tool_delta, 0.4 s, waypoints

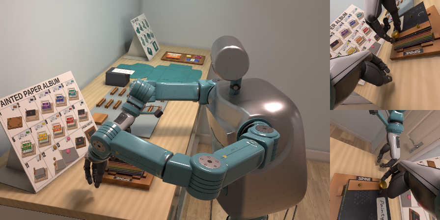R -102 630 1218, 0 100 0, -70 0 -72, 14, tips 10 27 125, 20 67 126, 7 44 72. L -155 669 1107, 0 100 0, 51 1 -86, 10, tips 15 -34 125, 21 -59 125, 4 -59 125. Base. Camera 717, 3 35 93, 100 -9 0

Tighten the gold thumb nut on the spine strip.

R500500499500500500486t505506500i495495500m500500502 L500500500500500500501t500502499i500501500m501500500 B500500500
